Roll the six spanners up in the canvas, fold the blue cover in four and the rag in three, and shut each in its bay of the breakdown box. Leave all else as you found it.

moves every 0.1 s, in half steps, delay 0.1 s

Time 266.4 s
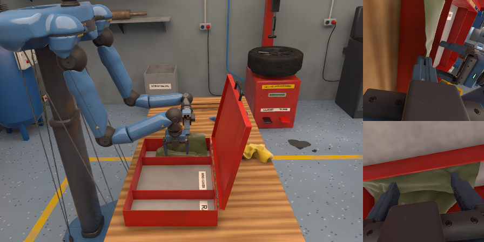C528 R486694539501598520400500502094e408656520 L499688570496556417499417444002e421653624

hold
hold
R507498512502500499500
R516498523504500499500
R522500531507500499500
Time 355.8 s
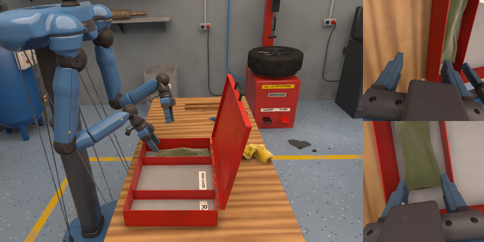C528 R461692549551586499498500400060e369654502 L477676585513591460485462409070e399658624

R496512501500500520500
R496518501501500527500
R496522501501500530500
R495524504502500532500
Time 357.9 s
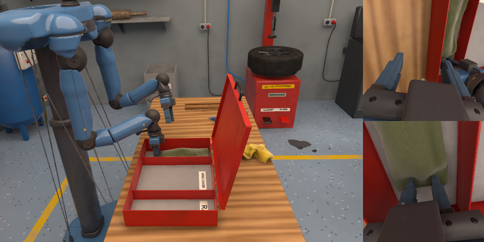C528 R460708551503600500498500400030e387658516 L477676585513591460485462409070e399658624

hold
hold
hold
hold
R500504500501500502494
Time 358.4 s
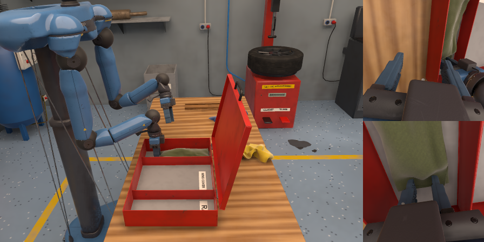C528 R460708551503600500498500400030e387658517 L477676585513591460485462409070e399658624

hold
hold
hold
hold
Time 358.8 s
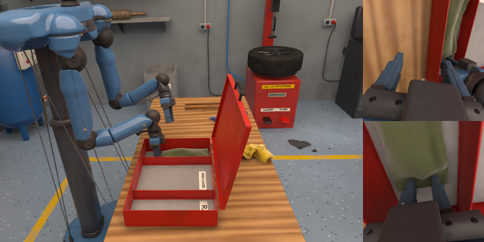C528 R460708551503600501498501400024e387658517 L477676585513591460485462409070e399658624

hold
R499506498500500500494
hold
hold
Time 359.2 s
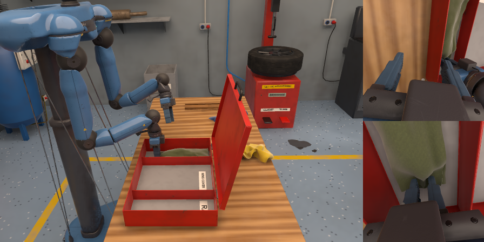C528 R460708551503600501498501400019e387658517 L477676585513591460485462409070e399658624

hold
R498504501500500500494
hold
R499506498501500502497
hold
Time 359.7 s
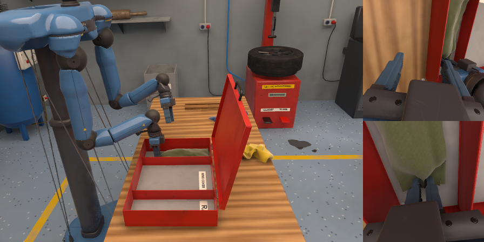C528 R460708551504600500498501400013e387658516 L477676585513591460485462409070e399658624

R499506498498500501497
hold
hold
hold
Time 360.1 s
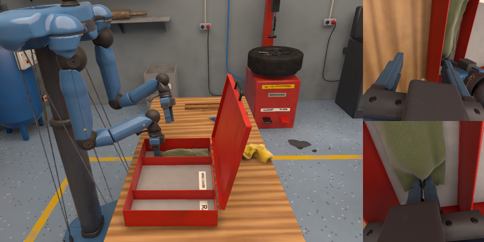C528 R460708551503600500498500400009e387658517 L477676585513591460485462409070e399658624

hold
hold
hold
hold
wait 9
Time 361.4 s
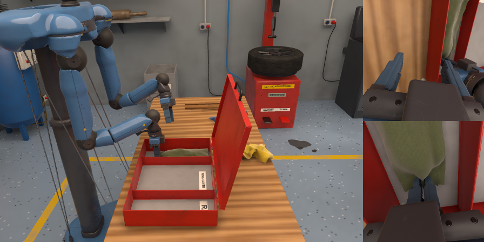C528 R460708551503600500498500400009e387658517 L477676585513591460485462409070e399658624

hold
hold
hold
hold
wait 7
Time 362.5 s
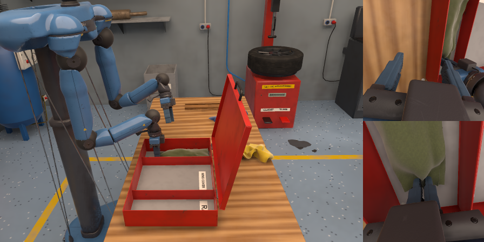C528 R460708551503600500498500400009e387658517 L477676585513591460485462409070e399658624

hold
hold
hold
hold
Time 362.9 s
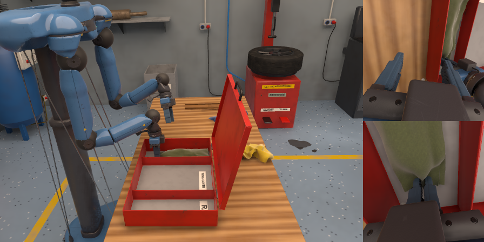C528 R460708551503600500498500400009e387658517 L477676585513591460485462409070e399658624

hold
hold
hold
hold
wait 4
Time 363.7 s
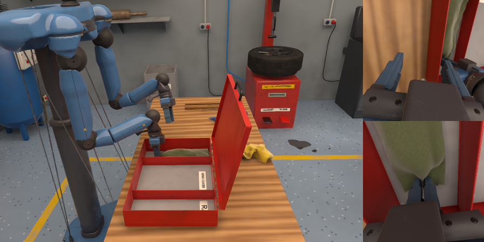C528 R460708551503600500498500400009e387658517 L477676585513591460485462409070e399658624

hold
hold
hold
hold
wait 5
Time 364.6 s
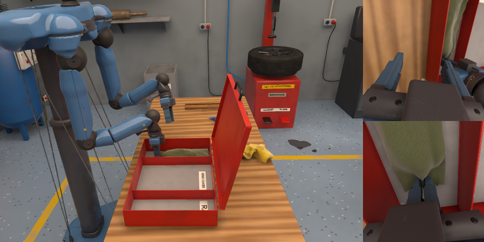C528 R460708551503600500498500400009e387658517 L477676585513591460485462409070e399658624

hold
hold
hold
hold
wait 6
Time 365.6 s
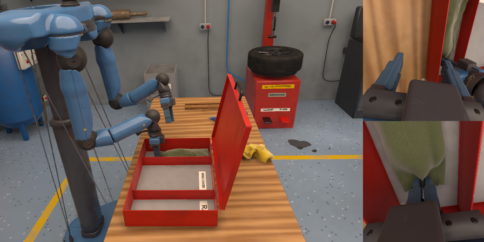C528 R460708551503600500498500400009e387658517 L477676585513591460485462409070e399658624

hold
R499504498 L520500480504498499464
R499502498 L540502456510496500500
R499500498500500500500 L554506445514494499500
R498498497 L561510442517492499500
